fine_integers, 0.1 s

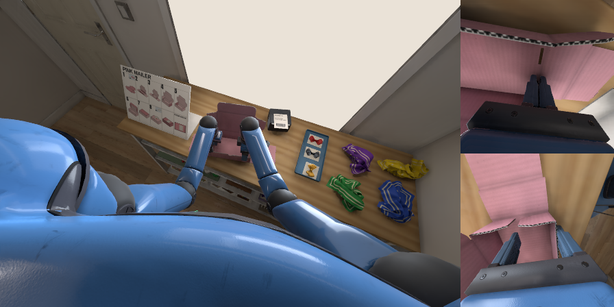R 513 39 55, 1 0 -100, -100 -7 -1, 71. L 553 219 17, 19 1 -98, -3 100 0, 7. Camera 91 15 824, 45 11 -88, 24 -97 0
51345,3860,5464,-22952,21438,-120,7144,55297,21929,1728,-450,29509,95,669

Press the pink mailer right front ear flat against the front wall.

51299,3747,6434,-23009,21490,-44,7446,55227,21913,1100,-448,29534,47,657
